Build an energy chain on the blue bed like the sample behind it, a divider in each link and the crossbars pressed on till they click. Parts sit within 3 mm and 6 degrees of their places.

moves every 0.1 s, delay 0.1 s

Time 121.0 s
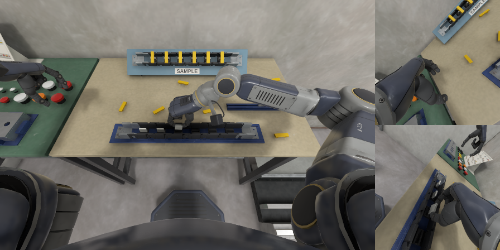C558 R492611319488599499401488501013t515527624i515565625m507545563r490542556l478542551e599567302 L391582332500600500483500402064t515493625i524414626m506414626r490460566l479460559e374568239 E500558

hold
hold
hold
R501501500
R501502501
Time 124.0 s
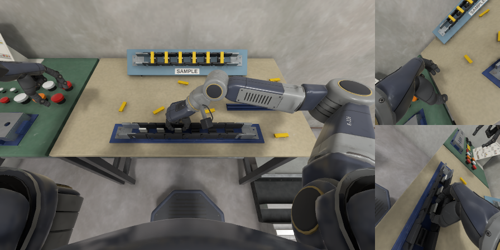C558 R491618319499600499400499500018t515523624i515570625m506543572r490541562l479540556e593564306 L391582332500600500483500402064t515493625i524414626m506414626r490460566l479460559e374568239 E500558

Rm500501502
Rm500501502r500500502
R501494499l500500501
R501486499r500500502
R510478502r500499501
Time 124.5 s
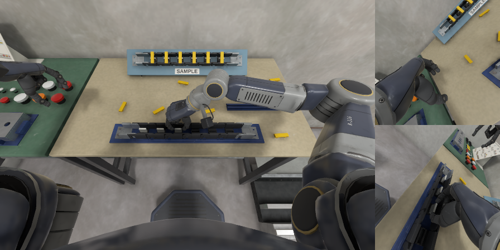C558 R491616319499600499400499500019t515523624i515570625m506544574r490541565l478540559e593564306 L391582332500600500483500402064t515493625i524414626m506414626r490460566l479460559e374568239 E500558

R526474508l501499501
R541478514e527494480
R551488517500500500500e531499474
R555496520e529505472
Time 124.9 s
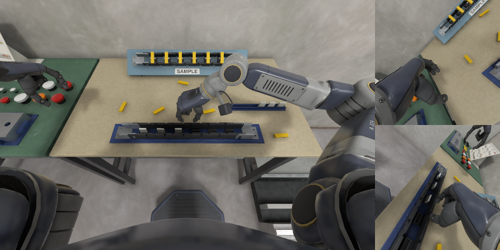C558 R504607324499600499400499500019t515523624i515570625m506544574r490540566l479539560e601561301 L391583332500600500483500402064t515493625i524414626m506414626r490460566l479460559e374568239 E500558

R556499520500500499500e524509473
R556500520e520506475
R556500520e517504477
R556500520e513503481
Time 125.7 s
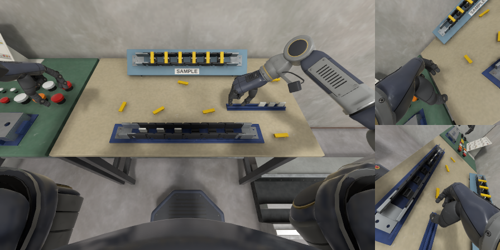C558 R553606343499600500400499500019t515523624i515570625m506544574r490540566l479539560e617564281 L391582332500600500483500402064t515493625i524414626m506414626r490460566l479460559e374568239 E500558

R556500520e500497500
R553501518e498496504
R547504516501500499500e496497509
R535508512e496499508
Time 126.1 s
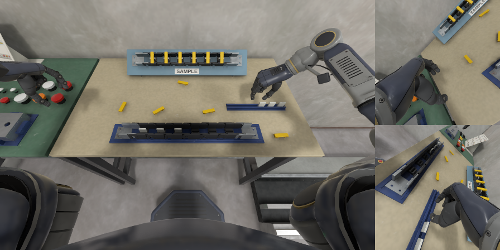C558 R576607351499600500400499500019t515523624i515570625m506544574r490540566l479539560e617563280 L391582332500600500483500402064t515493625i524414626m506414626r490460566l479460559e374568239 E500558

R520511507
R508509503
R502505500
R500501499
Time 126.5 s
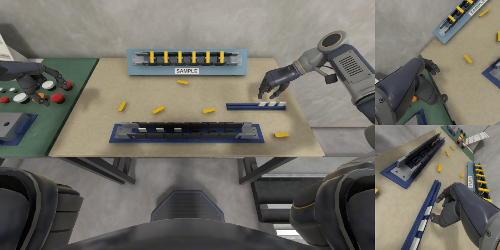C558 R584611354499600500400499500019t515523624i515570625m506544574r490540566l479539560e616564282 L391582331500600500483500402064t515493625i524414626m506414626r490460566l479460559e374568239 E500558

hold
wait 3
R499499499
hold
hold
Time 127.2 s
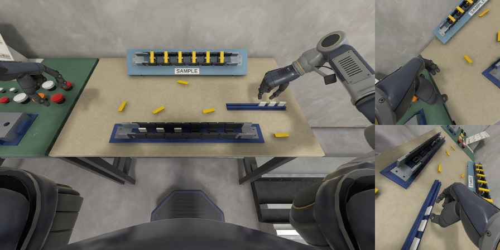C558 R584611354500600500400500500019t515523624i515570625m506544574r490540566l479539560e616564282 L391582332500600500483500402064t515493625i524414626m506414626r490460566l479460559e374568239 E500558

hold
R500505499
R500510499
R500513499
R500513499
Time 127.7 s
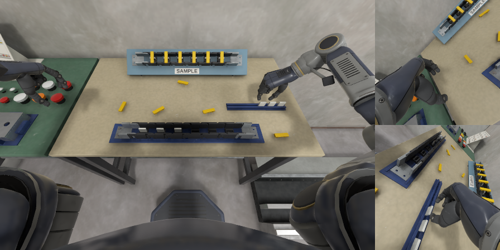C558 R584613354500600500400500500019t515523624i515570625m506544574r490540566l479539560e616565282 L391582332500600500483500402064t515493625i524414626m506414626r490460566l479460559e374568239 E500558

R500511499
R500507499
R500503499
hold
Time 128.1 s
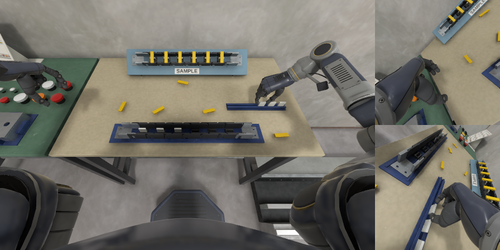C558 R584618354499600500400499500019t515523624i515570625m506544574r490540566l479539560e615568282 L391582332500600500483500402064t515493625i524414626m506414626r490460566l479460559e374568239 E500558

hold
hold
R499500498t500505500i500495500
R499501498
Ri500495500
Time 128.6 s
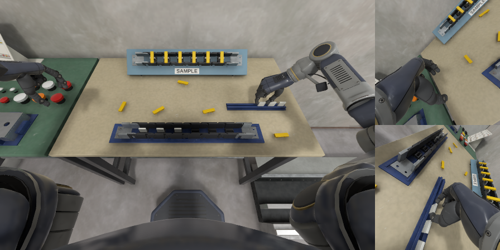C558 R584618354500600500400500500015t515525624i515568626m506544574r490540566l479539560e616568282 L391582332500600500483500402064t515493625i524414626m506414626r490460566l479460559e374568239 E500558

Rt500501500i500498500
R500500499t501505499i501494498m500500499l500500499
Rt501509498i501490497m500500497r500500497l500500497
Rt501511497i501489497l501500497
R500498499m500500497r500500497
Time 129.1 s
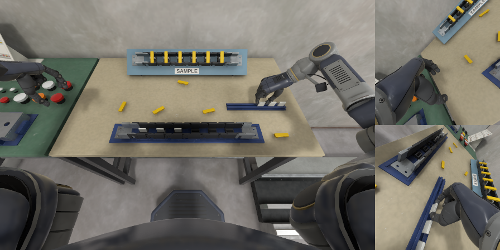C558 R584618354500600500400500500012t515527624i515565625m507544572r491540564l479539558e616568282 L391582332500600500483500402064t515493625i524414626m506414626r490460566l479460559e374568239 E500558

R500490499t501511497i502489497m500500497r500500497l501501497
R498480498m500500497e502487501
R486472492m500500497r500500497l500500498
R472469486500500502500m500500497r500500497l500500498
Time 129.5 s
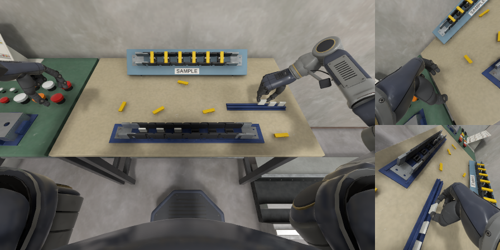C558 R582613354500600500400500500012t515527624i515566625m507544568r491540561l480540555e616566282 L391582331500600500483500402064t515493625i524414626m506414626r490460566l479460559e374568239 E500558

R460477480
R451489476499500503500m500500497r499501498l500501498e504502492
R447497474499500503500e502506494
R446499473500500503500e500508497
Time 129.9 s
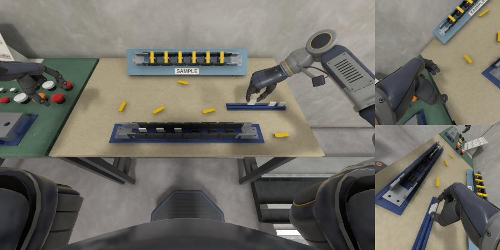C558 R564605345497600500400497500012t515527624i515566625m507544565r490540558l479540552e618564278 L391582332500600500483500402064t515493625i524414626m506414626r490460566l479460559e374568239 E500558

R447499474500500504500m500501498r500501499l500501499e498507501
R447500474500500504500e497505504
R446500474500500504500e495504508
R447500474500500504500r500502499l500501499e493504511
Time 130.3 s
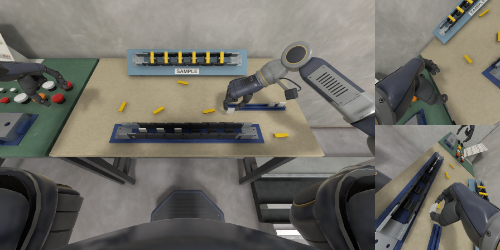C558 R540605334493600500400493500012t515527624i515566625m507545563r490541557l478541551e618567278 L391582332500600500483500402064t515493625i524414626m506414626r490460566l479460559e374568239 E500558

R447500474500500503500e490502516
R448502474500500503500e487503519
R455508477e487504518
R465515482500501502500e487506515
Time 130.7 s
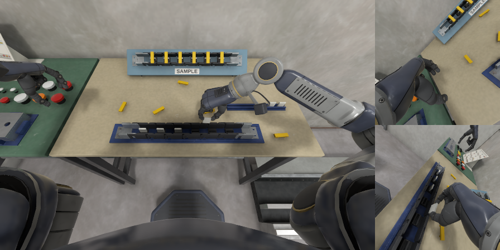C558 R516606323489599499401489500012t515527624i515566625m507545563r490543556l478542551e614568285 L391582332500600500483500402064t515493625i524414626m506414626r490460566l479460559e374568239 E500558

R480518490e493509507
R494517496e498510500
R501511499e500507498
Re500503499
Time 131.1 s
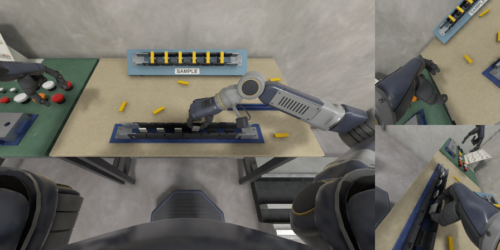C558 R509614319487599499401487501012t515527624i515566625m507545563r490543556l478542551e611571288 L391582332500600500483500402064t515493625i524414626m506414626r490460566l479460559e374568239 E500558

hold
hold
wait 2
R502500499
hold
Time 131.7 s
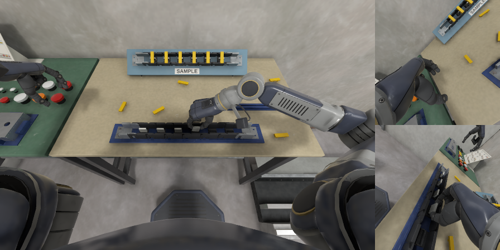C558 R509614319487599499401487501012t515527624i515566625m507545563r490543556l478542551e611571288 L391582332500600500483500402064t515493625i524414626m506414626r490460566l479460559e374568239 E500558

R501499499
hold
hold
R500502500501499501500
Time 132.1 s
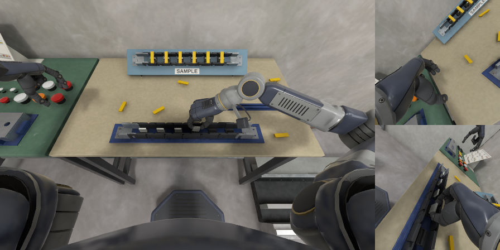C558 R509613319487599499401487501012t515527624i515566625m507545563r490543556l478542551e611571288 L391582332500600500483500402064t515493625i524414626m506414626r490460566l479460559e374568239 E500558

R500503500
R500504500
R501504499
R502502499
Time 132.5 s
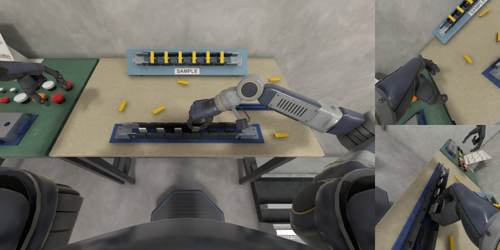C558 R509615320486599500401486500012t515527624i515566625m507545563r490543556l478542551e610572288 L391582332500600500483500402064t515493625i524414626m506414626r490460566l479460559e374568239 E500558

R503501499
R500501499500500496500
R498502499500500493500
R497503499501500492500
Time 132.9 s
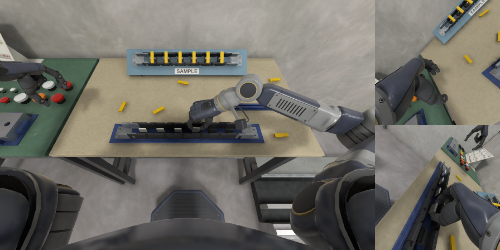C558 R509616320492600500400492500012t515528624i515566625m507545563r490543556l478542551e609570290 L391582332500600500483500402064t515493625i524414626m506414626r490460566l479460559e374568239 E500558

R496503499501500493500
R498502499500500496500
Re498495503
hold
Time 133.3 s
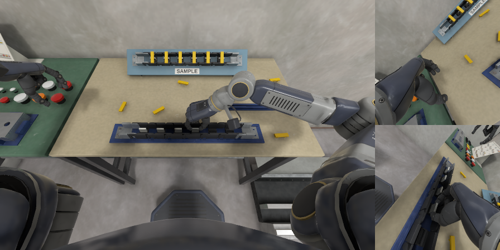C558 R508617320498600500400498500012t515527624i515566625m507545563r490543556l478542551e607567294 L391582332500600500483500402064t515493625i524414626m506414626r490460566l479460559e374568239 E500558

hold
Rt501508498i501492498
R500500499t500503499i500497499
Rt500499500i500501500
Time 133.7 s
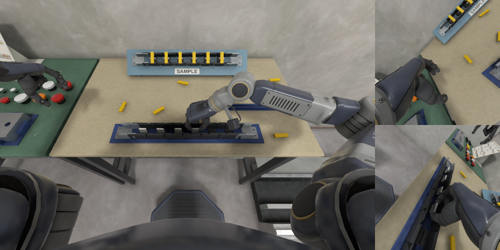C558 R508618320498600500400498500013t515527624i515566625m507545563r490543556l478542551e607567294 L391583332500600500483500402064t515493625i524414626m506414626r490460566l479460559e374568239 E500558

R501500499t500498500i500502500
R501500499t500498500i500502500
hold
Ri500501500m500500501
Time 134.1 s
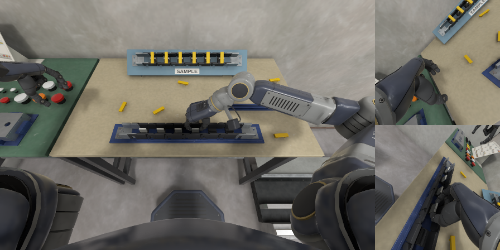C558 R508618320498600500400498500016t515525624i515568625m507545563r490543556l478542551e607567294 L391582332500600500483500402064t515493625i524414626m506414626r490460566l479460559e374568239 E500558

R501498499i500501500m500499505r500498503l500499501
R501491499t500499500i500501500m500498507r500498506l501498505
R503483500i500501500m500498507r500499504l500498504
R515477505i500501500m500500506r500500502l501498506
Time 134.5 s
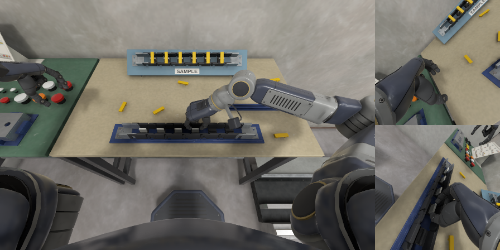C558 R508615320498600500400498500017t515524624i515569625m507543568r490541560l479540554e607566294 L391582332500600500483500402064t515493625i524414626m506414626r490460566l479460559e374568239 E500558

R530475510m500500502r500500502
R543482515m500500502l500500504e517496479
R550491519m499500502r500500502l500500502e518499476
R553497521r500500502e515502477
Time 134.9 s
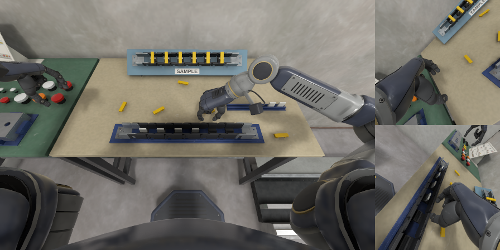C558 R522607325498600501400498500017t515524624i515570625m507543573r490541563l479539559e613563288 L391582332500600500483500402064t515493625i524414626m506414626r490460566l479460559e374568239 E500558

R553499520500500499500m500501501e511502481
R553500520r500500502e508502485
R553500520e506502488
R553500520e504500492
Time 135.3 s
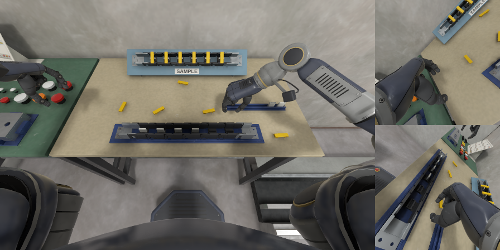C558 R546606335498600501400498500018t515524624i515571625m506543574r490541565l479539559e619565278 L391582332500600500483500402064t515493625i524414626m506414626r490460566l479460559e374568239 E500558

R553500520r500499501e502498497
R552500520500500499500e500495502
R552500520e498496506
R553500520500500499500e496496510
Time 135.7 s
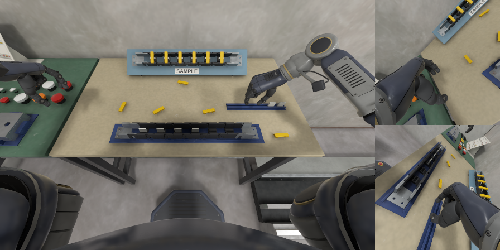C558 R569606344498600500400498500018t515524624i515571625m507543574r490540566l479539559e620564275 L391582332500600500483500402064t515493625i524414626m506414626r490460566l479460559e374568239 E500558

R552501520e494494514
R546503518e493493515
R538506514e492496516
R524509509e493500512
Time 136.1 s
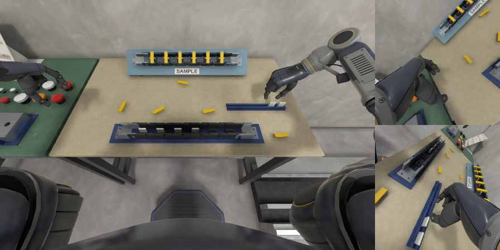C558 R590607352498600500400498500018t515524624i515571625m507543574r490540566l479539559e618562280 L391582332500600500483500402064t515493625i524414626m506414626r490460566l479460559e374568239 E500558

R511511505e495502508
R504508501
hold
R500499499500500499500
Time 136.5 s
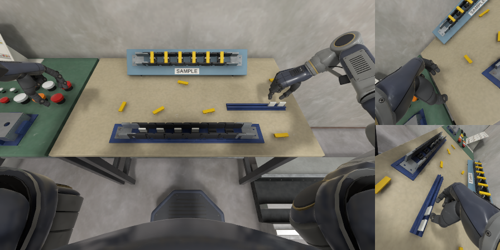C558 R595611354499600500400499500018t515524624i515571625m507543574r490540566l479539559e616563283 L391582331500600500483500402064t515493625i524414626m506414626r490460566l479460559e374568239 E500558

R500499499
hold
hold
R499500499
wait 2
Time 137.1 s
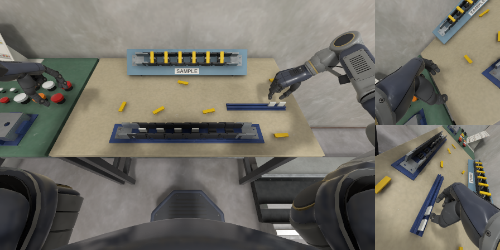C558 R595611355500600500400500500018t515524624i515571625m507543574r490540566l479539559e616562283 L391582332500600500483500402064t515493625i524414626m506414626r490460566l479460559e374568239 E500558

hold
R499504499
R499509498
R499513498
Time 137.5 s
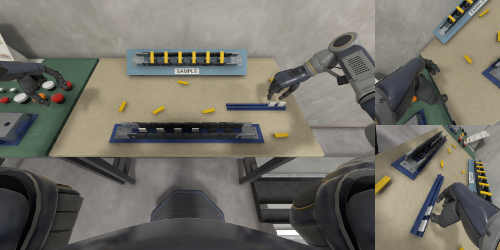C558 R595612355500600500400500500018t515524624i515571625m507543574r490540566l479539559e616563283 L391582332500600500483500402064t515493625i524414626m506414626r490460566l479460559e374568239 E500558

R500513499
R500510499
R500506499
R500503499
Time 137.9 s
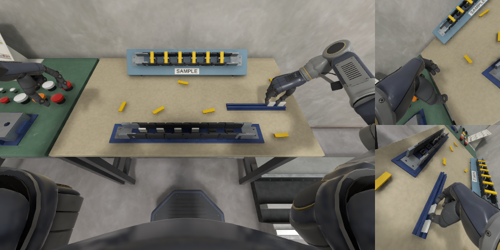C558 R595618354500600500400500500018t515524624i515571625m507543574r490540566l479539559e615566283 L391582332500600500483500402064t515493625i524414626m506414626r490460566l479460559e374568239 E500558

hold
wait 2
R499500499t500503500i500496500
R498501499
R498501498t500503500i500496500
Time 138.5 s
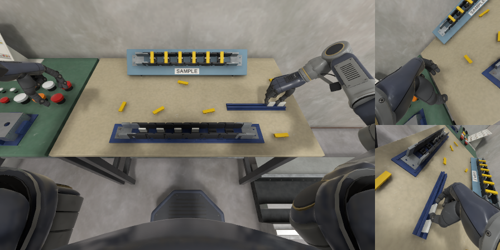C558 R595618354500600500400500500017t515524624i515570625m507543574r490540566l479539559e615566283 L391582332500600500483500402064t515493625i524414626m506414626r490460566l479460559e374568239 E500558

Rt500503500i500495500
Rt501500500i500498499
Rt501504499i501495498m500500499r500501499l500500499
Rt501509498i501491498m500500497r500500497l501500497
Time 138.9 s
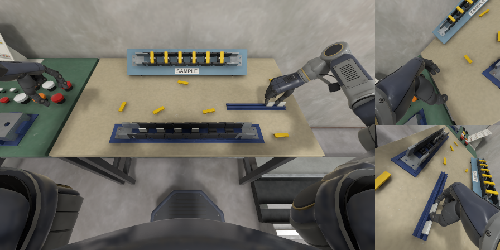C558 R594619354500600500400500500013t515526624i515566625m507543574r490540566l479539559e616567283 L391582332500600500483500402064t515493625i524414626m506414626r490460566l479460559e374568239 E500558

R500498499t500511498i501491498
R500491499i501491498m500500497r500500497l501501497
R498482498t500511497i501490497m500500497r500500497l501500497
R488473493m500500497l500500498e506485493
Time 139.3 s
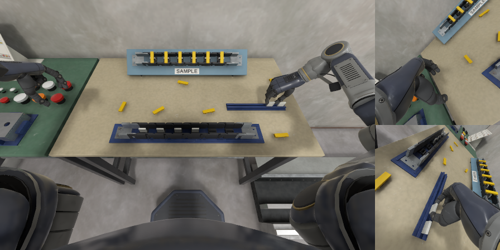C558 R594617354500600500400500500012t515527624i515565625m507544571r491540563l479539556e616566282 L391582332500600500483500402064t515493625i524414626m506414626r490460566l479460559e374568239 E500558

R476468487500500499500t501511497m500500497r500500497l500500498e508486489
R463477480500500498500e508494487
R453488476500500498500m500500497r499500497l500501498e507499487
R449496474500501498500e505502490
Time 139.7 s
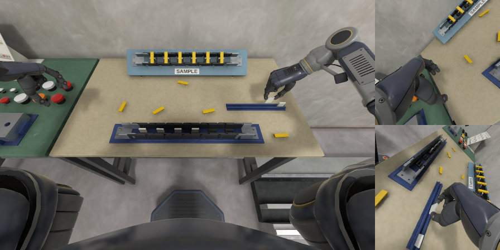C558 R584606349502600500400502500012t514527624i515565625m507544567r491540559l479539554e619562278 L391582331500600500483500402064t515493625i524414626m506414626r490460566l479460559e374568239 E500558

R449499473500501498500m500500497r500501498e503500494
R449500473499500498500m500501498l500501499e501499498
R449500473499500498500e499497503
R448499474500500498500m500501499r499501499l500501499e496496509
